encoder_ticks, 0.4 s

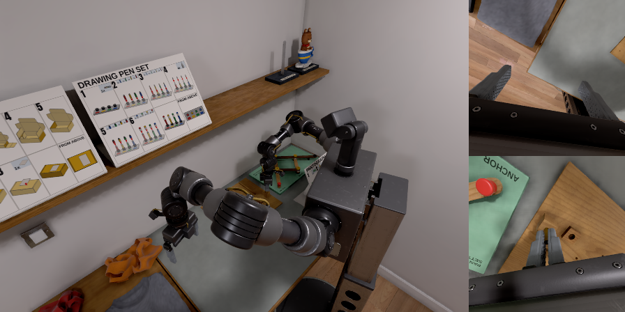R joints 86 40 -113 110 -67 -11 130, 456 -280 71, 0 0 -100, -48 88 -1, 6. L joints -20 140 21 107 -66 41 134, 447 448 430, 0 0 -100, 0 -100 0, 110. Torso joints 778. Base. Camera 7 826 1201, 42 -69 -59, -87 -49 -4
3027,2499,767,3297,1282,1918,3524,6,1816,3636,2281,3261,1300,2511,3573,110,778,0,0,2048

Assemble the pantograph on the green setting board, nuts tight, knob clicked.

3041,2502,774,3310,1269,1928,3534,0,1816,3636,2281,3261,1300,2511,3573,110,778,0,0,2048
